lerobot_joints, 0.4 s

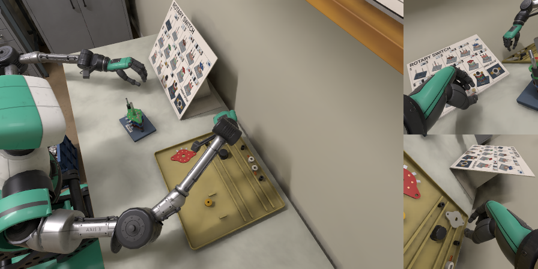R joints 123 34 -75 58 106 -71 -67, 763 -164 81, 42 -4 -90, 14 99 2, 7, tips 15 31 124, 15 63 125, 6 43 74, -10 40 66, -21 39 59. L joints 112 97 -78 134 75 -20 35, 569 224 78, 50 -43 -75, -75 22 -63, 20, tips 15 -30 124, 21 -64 125, 4 -65 125, -12 -65 122, -27 -67 109. Torso joints 51. Base. Camera 432 -577 806, 27 51 -82, 89 -45 2
{"right_j1.pos": 122.6, "right_j2.pos": 33.7, "right_j3.pos": -74.6, "right_j4.pos": 57.5, "right_j5.pos": 106.2, "right_j6.pos": -70.5, "right_j7.pos": -66.7, "right_grip.pos": 7, "right_thumb_x.pos": 14.9, "right_thumb_y.pos": 31.2, "right_thumb_z.pos": 124.0, "right_index_x.pos": 15.2, "right_index_y.pos": 62.9, "right_index_z.pos": 125.2, "right_middle_x.pos": 6.2, "right_middle_y.pos": 43.3, "right_middle_z.pos": 74.0, "right_ring_x.pos": -10.2, "right_ring_y.pos": 40.5, "right_ring_z.pos": 65.7, "right_little_x.pos": -21.4, "right_little_y.pos": 38.7, "right_little_z.pos": 59.3, "left_j1.pos": 112.0, "left_j2.pos": 97.4, "left_j3.pos": -78.4, "left_j4.pos": 133.6, "left_j5.pos": 74.6, "left_j6.pos": -20.2, "left_j7.pos": 34.7, "left_grip.pos": 21, "left_thumb_x.pos": 14.8, "left_thumb_y.pos": -29.5, "left_thumb_z.pos": 124.3, "left_index_x.pos": 21.0, "left_index_y.pos": -63.9, "left_index_z.pos": 125.2, "left_middle_x.pos": 4.1, "left_middle_y.pos": -64.6, "left_middle_z.pos": 124.9, "left_ring_x.pos": -12.4, "left_ring_y.pos": -65.0, "left_ring_z.pos": 121.7, "left_little_x.pos": -27.4, "left_little_y.pos": -67.1, "left_little_z.pos": 109.3, "t1.pos": 51.0, "forward.pos": 0.0, "left.pos": 0.0, "turn_left.pos": 0.0}

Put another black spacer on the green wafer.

{"right_j1.pos": 121.0, "right_j2.pos": 26.2, "right_j3.pos": -72.4, "right_j4.pos": 37.3, "right_j5.pos": 107.2, "right_j6.pos": -73.2, "right_j7.pos": -83.6, "right_grip.pos": 7, "right_thumb_x.pos": 14.8, "right_thumb_y.pos": 31.2, "right_thumb_z.pos": 124.0, "right_index_x.pos": 15.0, "right_index_y.pos": 62.8, "right_index_z.pos": 125.1, "right_middle_x.pos": 6.4, "right_middle_y.pos": 43.2, "right_middle_z.pos": 74.0, "right_ring_x.pos": -10.2, "right_ring_y.pos": 40.5, "right_ring_z.pos": 65.8, "right_little_x.pos": -21.2, "right_little_y.pos": 38.9, "right_little_z.pos": 59.2, "left_j1.pos": 112.0, "left_j2.pos": 97.4, "left_j3.pos": -78.3, "left_j4.pos": 133.6, "left_j5.pos": 74.7, "left_j6.pos": -20.1, "left_j7.pos": 34.6, "left_grip.pos": 21, "left_thumb_x.pos": 14.8, "left_thumb_y.pos": -29.3, "left_thumb_z.pos": 124.3, "left_index_x.pos": 21.0, "left_index_y.pos": -64.0, "left_index_z.pos": 125.3, "left_middle_x.pos": 4.1, "left_middle_y.pos": -64.1, "left_middle_z.pos": 124.9, "left_ring_x.pos": -12.5, "left_ring_y.pos": -65.2, "left_ring_z.pos": 121.7, "left_little_x.pos": -27.3, "left_little_y.pos": -67.0, "left_little_z.pos": 109.3, "t1.pos": 51.0, "forward.pos": 0.1, "left.pos": 0.0, "turn_left.pos": 0.0}
